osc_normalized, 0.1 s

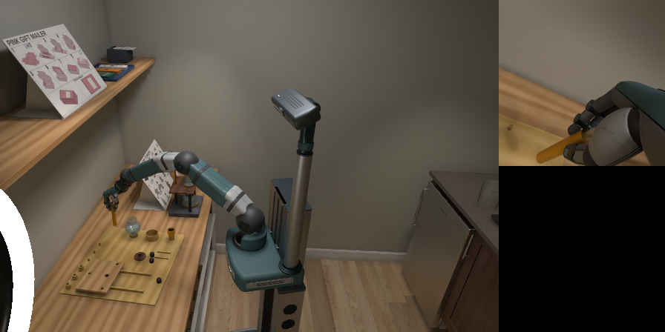R 642 -442 203, 1 0 -100, 78 -62 1, 9, tips 16 33 124, 24 58 125, 5 57 125. Base. Camera 357 1150 1252, -21 -86 -47, -98 22 4

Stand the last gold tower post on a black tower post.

[-0.118, -0.050, 0.066, 0.000, 0.007, -0.037, 1.00, 0.000, 0.000, 0.000, 0.000, 0.000, 0.000, 0.000, 0.000, 0.000, 0.000, 0.000, 0.000]
